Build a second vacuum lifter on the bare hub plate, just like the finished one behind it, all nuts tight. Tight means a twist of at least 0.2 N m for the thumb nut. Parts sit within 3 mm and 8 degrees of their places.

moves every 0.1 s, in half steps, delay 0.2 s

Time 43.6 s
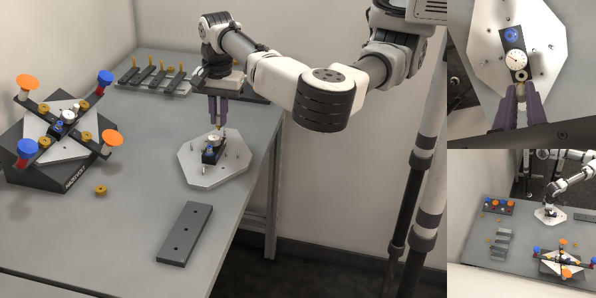C534 R498657513500600500405500530012e541599432

hold
R498508492
R496518486
R497518488
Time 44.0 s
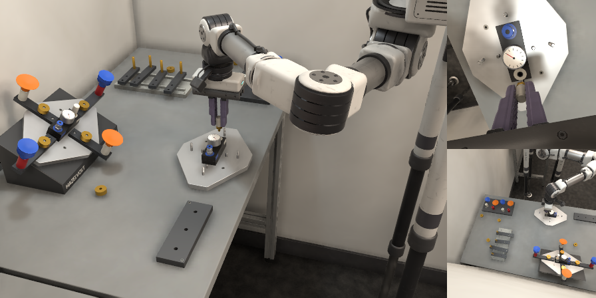C534 R499658513500600500405500530012e541599433

R497514495
R500514500
R500516500
R500510500
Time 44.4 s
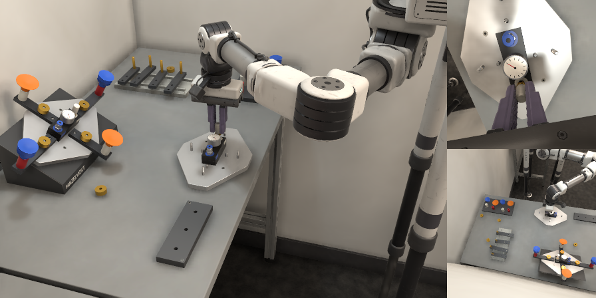C534 R498662511500600500405500530012e542601431

hold
hold
R500506500
R500512500
R500518500
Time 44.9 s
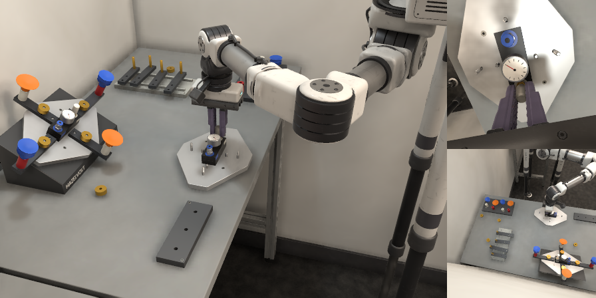C534 R498663511500600500405500530012e542603431

R500524500
R500524500
R500522500
R500510500e502494499
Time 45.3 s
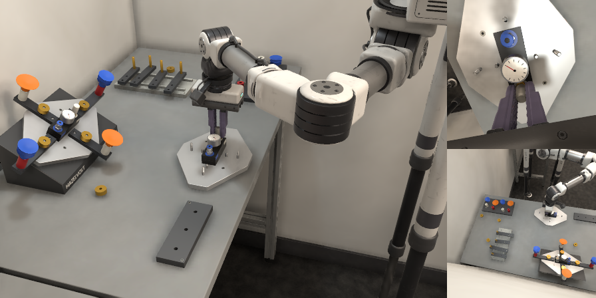C534 R498664511499600500405499530012e542603431

R500496500
R500494500
R500494500
hold
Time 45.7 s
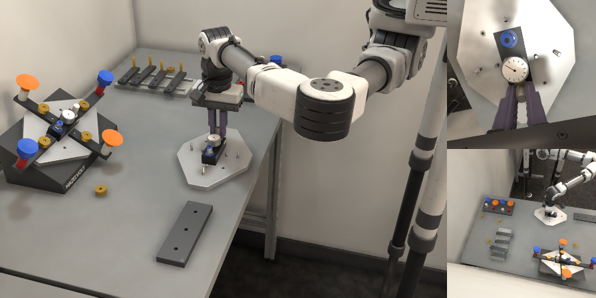C534 R498664512500600500405500530012e542602432

hold
R500502500
R500504500500500500511
R500504500
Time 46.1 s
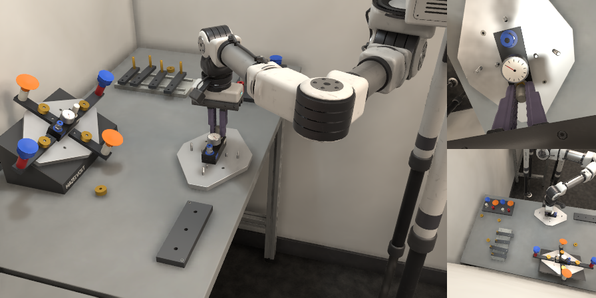C534 R498664512500600500405500530012e542602432

hold
hold
hold
hold
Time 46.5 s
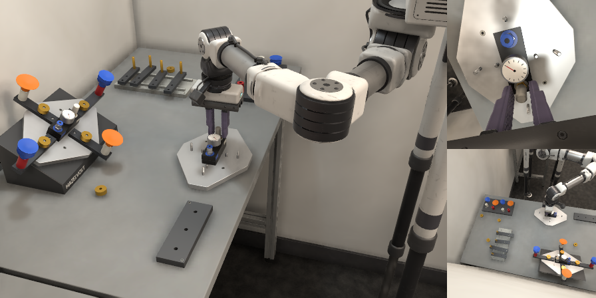C534 R498664512500600500405500530023e542602431

R500478500
R499458505500500500513
R486458531
R471470566
R461486588e422484569
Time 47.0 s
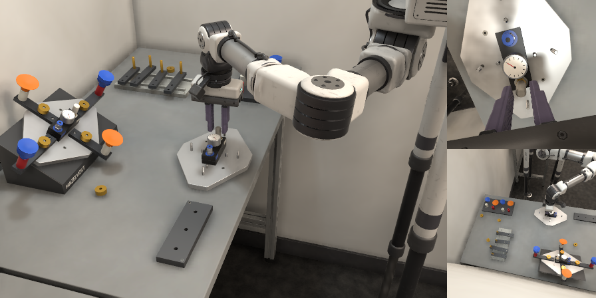C534 R497658513500600500405500530023e540599433

R457496600e419486580
R456502603
R456506603
R456508603
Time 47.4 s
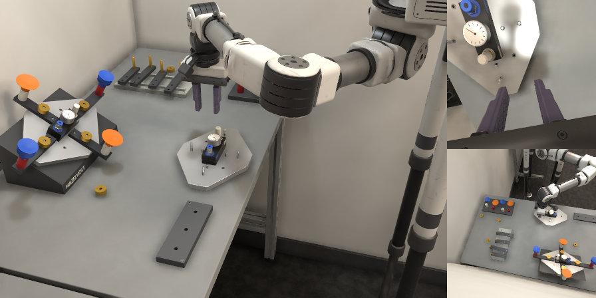C534 R489656532500600500405500530036e523597450

R456508603499498503500e444502598
R456508603e453500597
R456508603e460504598
R455508601e464510605
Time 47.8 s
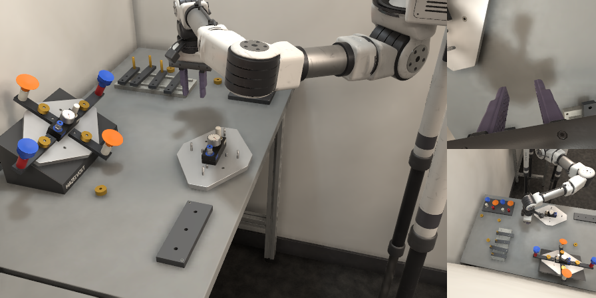C534 R482657552500600500404501529036e513598466

R455510601e473506604
R457512597
R461514588
R469518569
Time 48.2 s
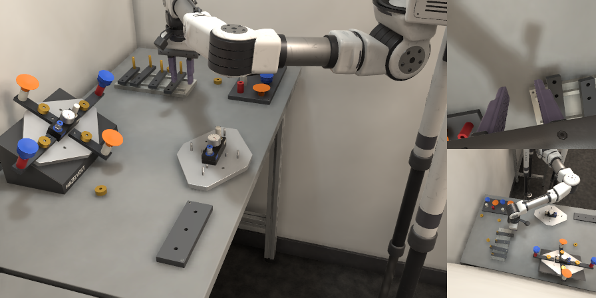C534 R471659577500600499404500529036e505600495

R478520545
R488512523
hold
hold
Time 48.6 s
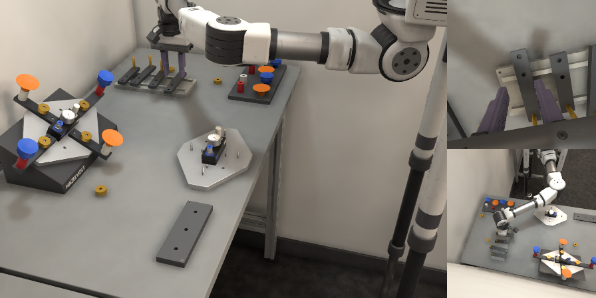C534 R466663590500600499404500529036e504603507

hold
hold
hold
R498520501502498499500
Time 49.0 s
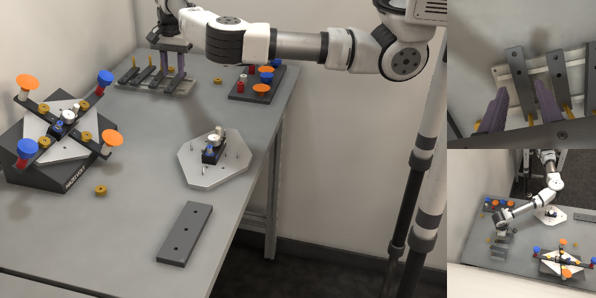C534 R466663590500600500404500529036e504603507

R498538501e498514504
R500540500
R500526500
R502516499
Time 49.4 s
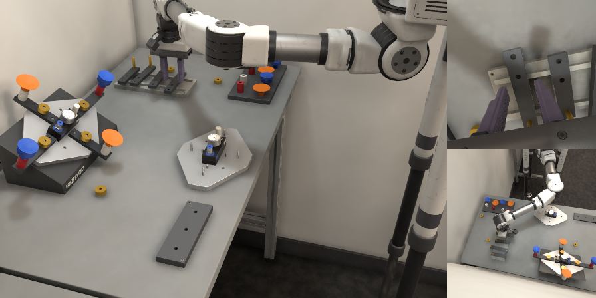C534 R466669590500600500404500528036e504605507

R500504500
hold
R500498500500500500464
hold
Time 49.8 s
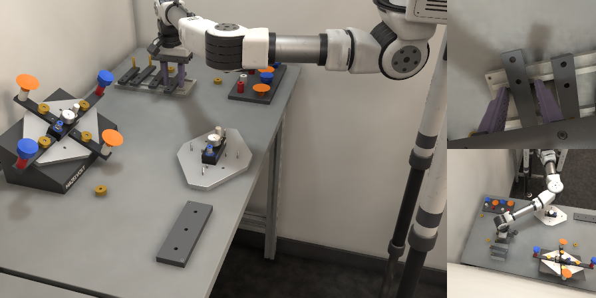C534 R466671590500600500404500528036e504606507

hold
hold
hold
hold
hold
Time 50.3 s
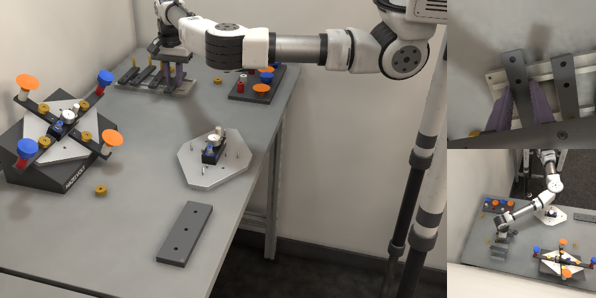C534 R466670590500600500404500528023e504606507

hold
R502480496
R507458489
R520446467
R535446445e505466437
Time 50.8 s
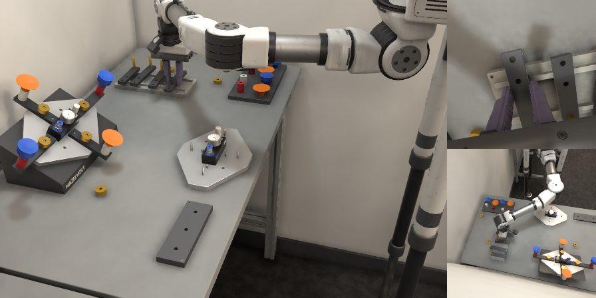C534 R466668590500600500404500528023e504606507

R546458424e510468415
R555472412e517480402
R558482405499502498500e523486398
R560490404e531490398
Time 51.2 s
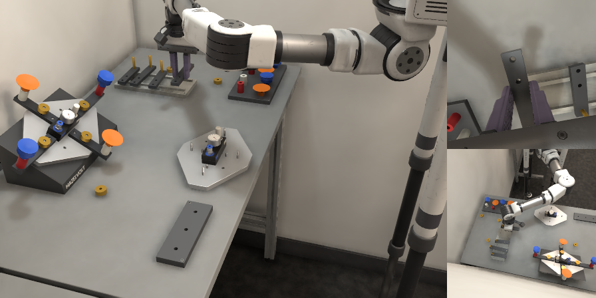C534 R475657574499600501404499528023e506599487

R560494404e538492399
R560496404e543496403
R560496404e550498403
R560498404e556498409
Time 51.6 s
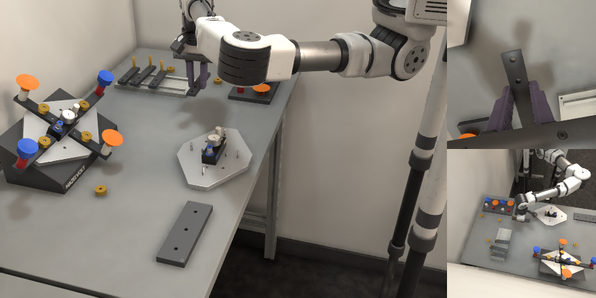C534 R486656556499600500404499529023e511597471

R557500408e560502413
R552504416e563500421
R540510434
R529512455
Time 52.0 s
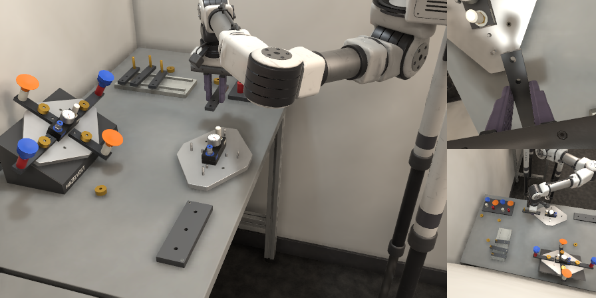C534 R499656534500600500404500529023e526597446

R515510477
R505504492
hold
hold
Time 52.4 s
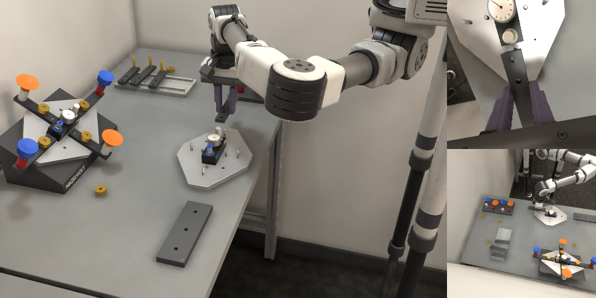C534 R503657528500600500404500529023e531598441

R500516500
R500532500
R500534500
R498528501
R500520500
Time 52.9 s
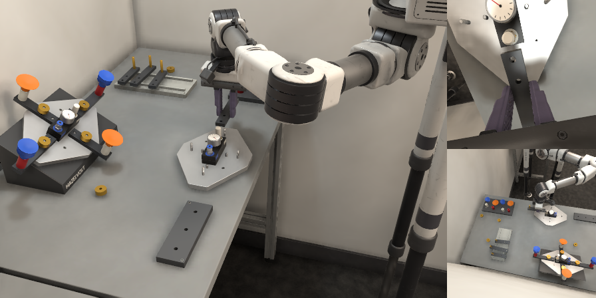C534 R503661528500600500404500529023e531600441

R500514500
R500514500
R500514500
R500508500
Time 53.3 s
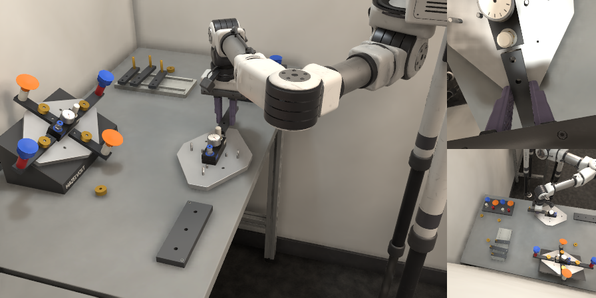C534 R503666528500600500404500529023e531603441

hold
R500500500
hold
hold
R500506500
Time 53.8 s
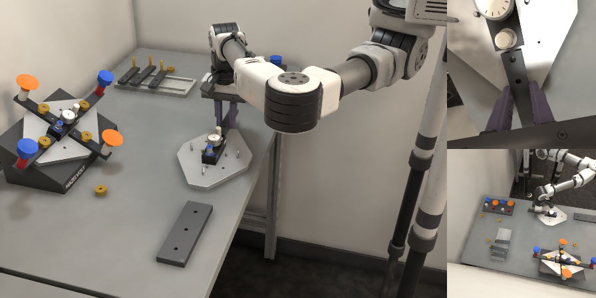C534 R503668528500600500404500529023e531604441

R500514500
R500516500e498502504
R500516500
R500512500
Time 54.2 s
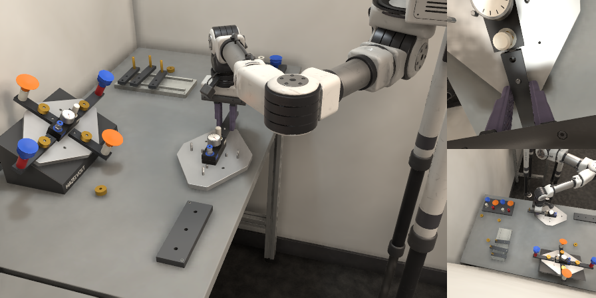C534 R503670528500600500404500529023e531605441

R500510500
R500506500
hold
hold
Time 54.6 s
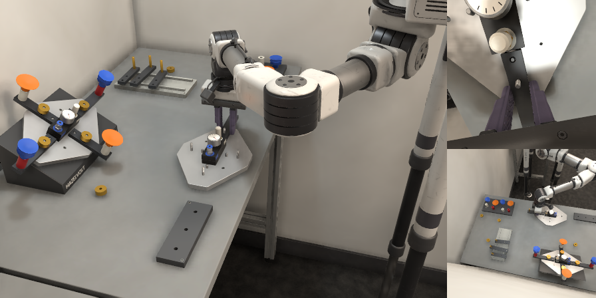C534 R503672528500600500404500529023e530605441

R500502500500500500510
hold
hold
hold
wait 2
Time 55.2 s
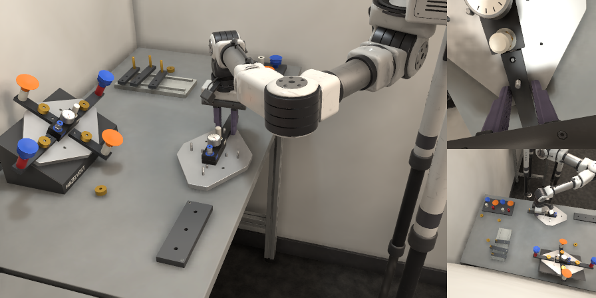C534 R503673528500600500404500529033e531606441

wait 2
R496480505
R491462512500500500503
R475458536
R457464558500498500500e452476556
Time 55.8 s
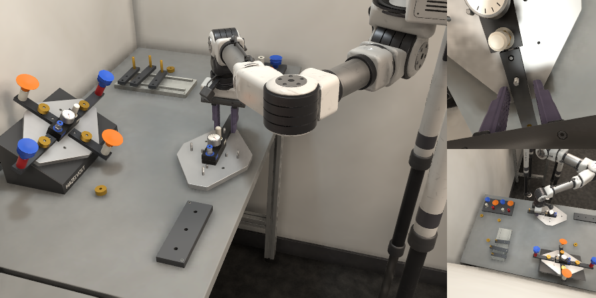C534 R502670529500600500404500529033e530605441

R442474576
R436484584500498500500
R435490587
R435494587500498500500e450496592
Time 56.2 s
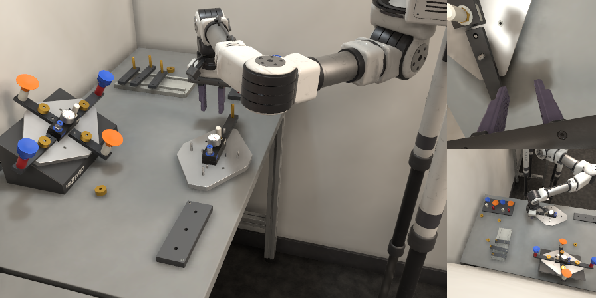C534 R493663542500600500404500528036e521601452

R433496588
R432496586499498503500
R432498586499496503500
R433498588e476500600
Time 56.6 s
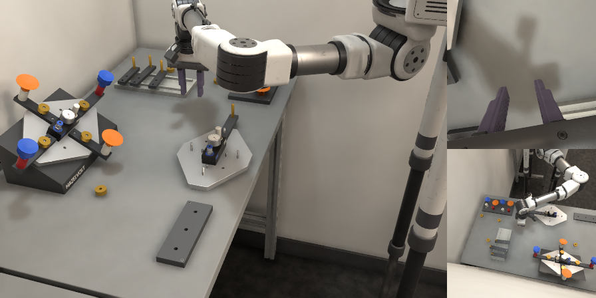C534 R479661561501600500404501527036e510601472

R433498588501498502500e480502607
R432498586501498502500e488504607
R435502582501498502500e495506610
R441506577501498502500e503506607
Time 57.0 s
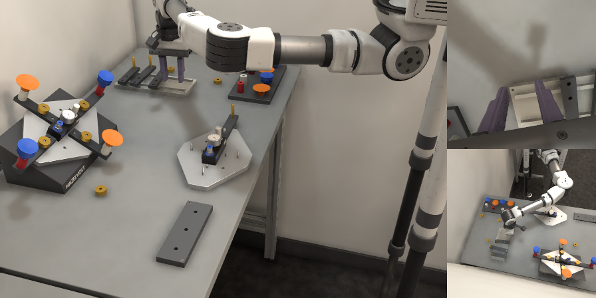C534 R465661580501600499403501525036e504602495

R454510560
R468514540
R481510518
hold
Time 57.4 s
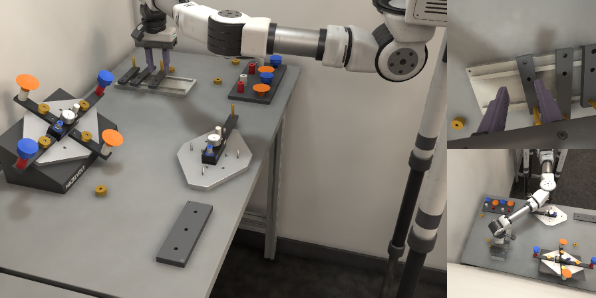C534 R454662595501600500403501524036e505603518

hold
hold
R500520500
R499536503
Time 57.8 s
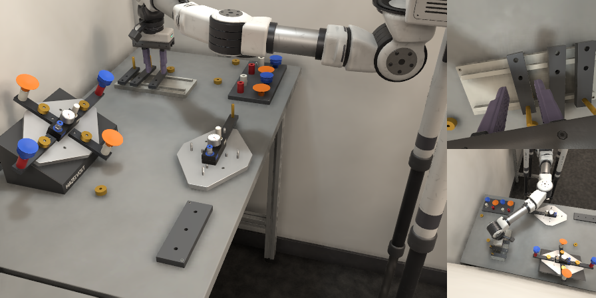C534 R453663597500600500403500524036e505604522

R500538500
R500528500
R500514500
hold
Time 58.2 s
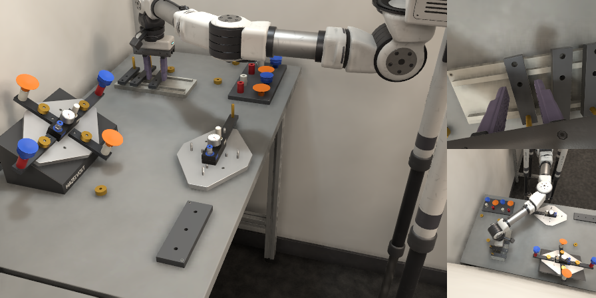C534 R453670597500600500403500524036e505608522

R500500500
R500500500500500500464
hold
hold
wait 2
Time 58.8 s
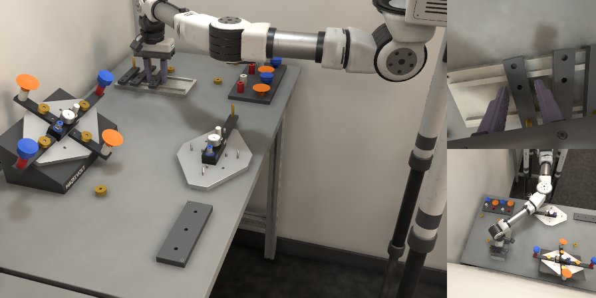C534 R453671597500600500403500524024e505608522

hold
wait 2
R502480496500502500500
R507460489500506500500
R520450467500518500500e495468447
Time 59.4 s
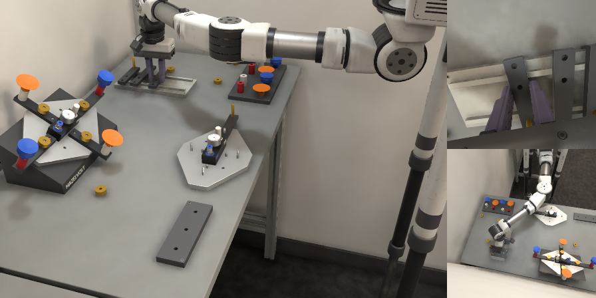C534 R453670597500600500403500524023e505608522

R532452448500530500500e494464422
R541462432500536500500
R548474423499538498500
R550484419499538498500
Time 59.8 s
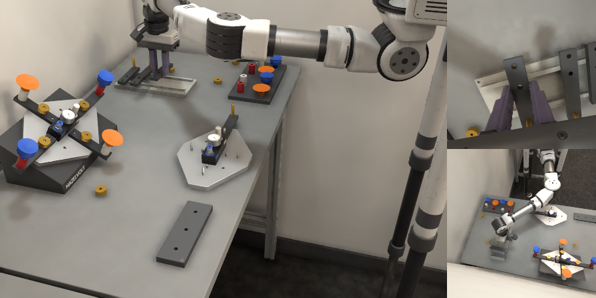C534 R458660589499600500408499539023e504602512

R550490419499536498500
R550494419499538498500e519492405
R550496419501538497500e524490407
R550496419501538497500
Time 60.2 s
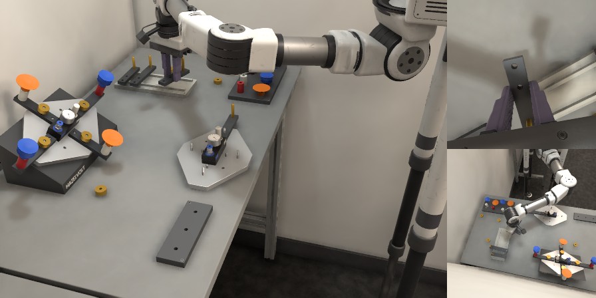C534 R468657571499600500422499563023e505601490

R550496419499538498500
R550498419499538498500
R550496419500538500500
R552496418500538500500e547496419
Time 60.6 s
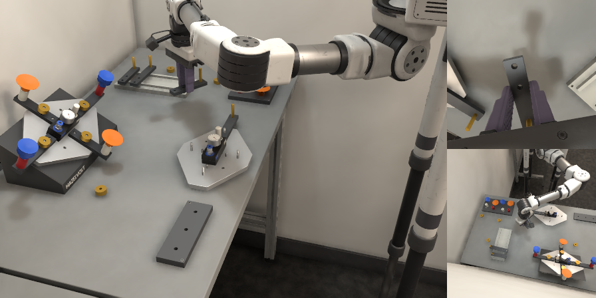C534 R478656554499600500443500582023e511599471

R552496418499538498500
R550496419499538498500
R550496419499538498500
R550496419499538498500e565506429
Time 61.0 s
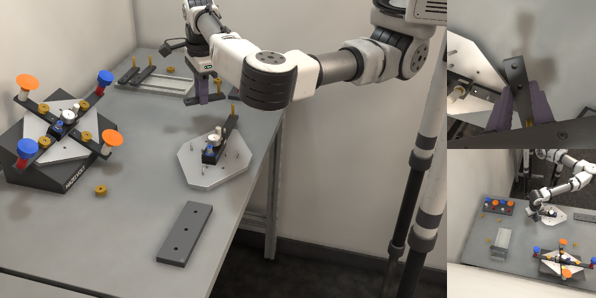C534 R490655534499600500472500596023e524600449

R550496419501538497500e572502432
R550498419502536499500
R548500420500536500500
R548504423499536498500
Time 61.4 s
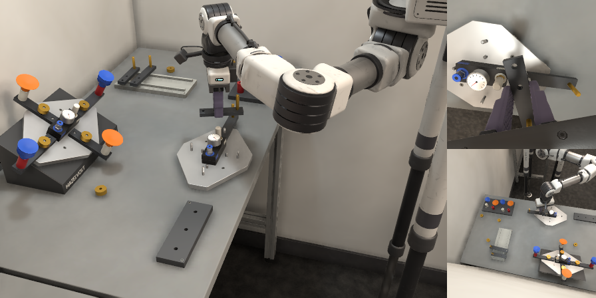C534 R499654519500600500496500600023e535601437

R546508429499534498500e584514450
R536516444500528500500e569514467
R524522462500522500500e548514479
R512516481499512498500e523510489
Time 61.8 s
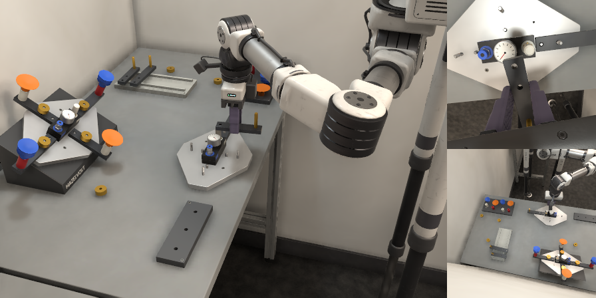C534 R509656502500600500522500598023e553605425

R503506494
hold
hold
R498514501
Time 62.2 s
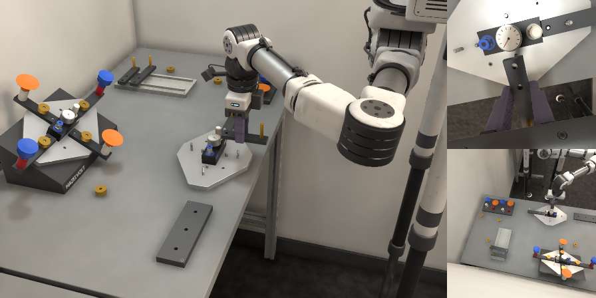C534 R511658499500600500529500596023e560607422

R499526498499500498500
R499528498
R500524500499500498500
R500518500
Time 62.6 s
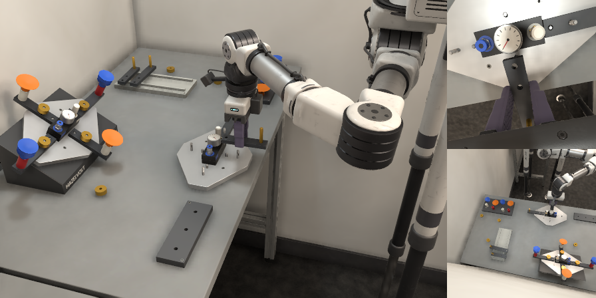C534 R511662499501600499529500596023e559608422

R500514500
R500514500
R500514500
R500508500
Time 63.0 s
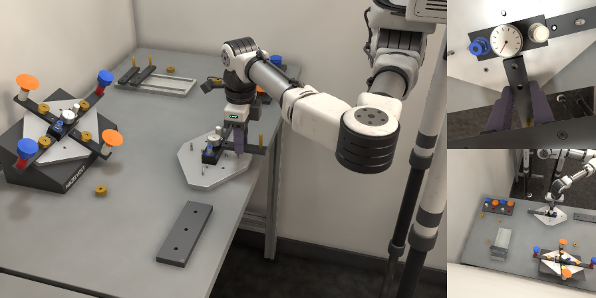C534 R511667499502600499529500596023e559611422

hold
hold
R500506500
R500514500
R499518498
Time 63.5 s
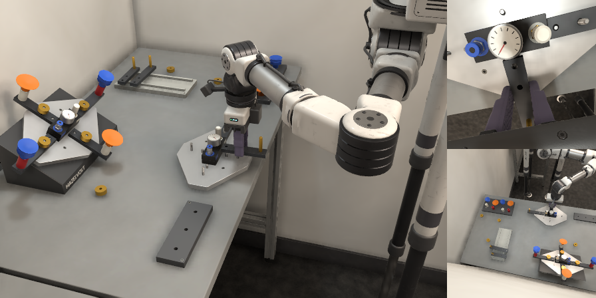C534 R511668499502600499529500596023e559612422

R499516498
R500512500
R498510501
R498506501
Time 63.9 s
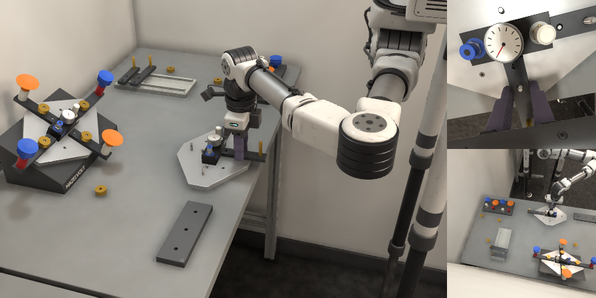C534 R511671499502600499529500596023e559614422

hold
hold
R500502500500500500510
hold
hold
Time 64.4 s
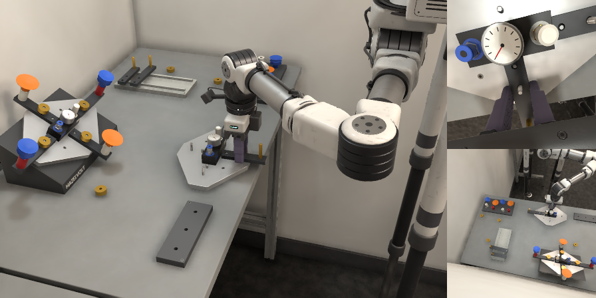C534 R511672499501600499529500596023e559614422

hold
hold
hold
hold
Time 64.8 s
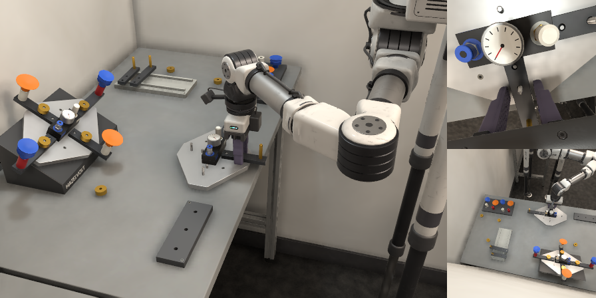C534 R511673499501600499529500596033e559614422

hold
R498480501501500502500e502484496
R496458500502496503505
R483440494501480502500
R464434486500462500500
R437446479500442500500
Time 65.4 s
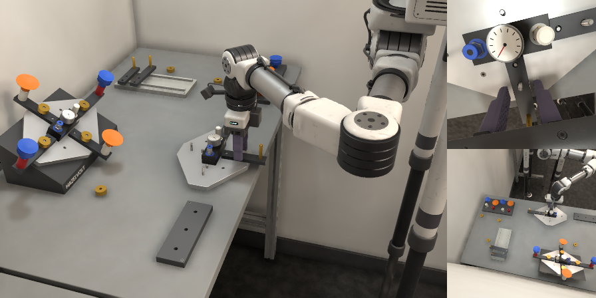C534 R511666499500600500526500596033e559610422

R416462471500428500500e468470517
R404478466500422500500e463474520
R401488466498422501500e459482522
R399496467498422501500e458490523
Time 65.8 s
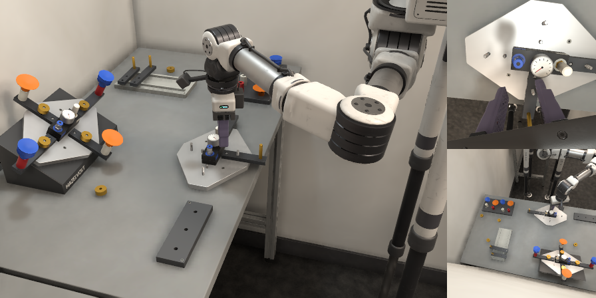C534 R498657495500600500488500599038e555605424

R398500465498420501500e453492527
R398500465499420503500e453494530
R398502465499422503500e450494534
R398502465500422500500
